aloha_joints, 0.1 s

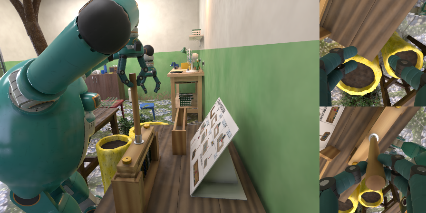R joints 118 71 -58 120 124 -105 -114, 335 -160 410, 0 -1 -100, -96 -29 0, 13, tips 0 -14 145, 12 15 146, -12 16 146. L joints 107 84 -80 105 -74 89 -126, 464 304 283, 0 -1 -100, -99 -16 0, 45, tips 0 32 145, 12 -31 147, -12 -31 147. Torso joints 453. Base. Camera 290 -819 504, 19 94 -28, 98 -21 -6
[1.861, 1.464, -1.404, 1.831, -1.294, 1.551, -2.206, 0.36, 0.000, 0.032, 0.145, 0.012, -0.031, 0.147, -0.012, -0.031, 0.147, 2.052, 1.246, -1.014, 2.100, 2.158, -1.827, -1.996, 0.10, 0.000, -0.014, 0.145, 0.012, 0.015, 0.146, -0.012, 0.016, 0.146, 0.453, 0.000, 0.000, 0.000]

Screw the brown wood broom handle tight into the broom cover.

[1.857, 1.462, -1.406, 1.829, -1.295, 1.547, -2.207, 0.36, 0.000, 0.032, 0.145, 0.012, -0.031, 0.147, -0.012, -0.031, 0.147, 2.085, 1.259, -1.068, 2.097, 2.165, -1.802, -1.765, 0.00, 0.000, 0.016, 0.126, 0.012, -0.010, 0.134, -0.012, -0.011, 0.134, 0.454, 0.000, 0.000, 0.000]
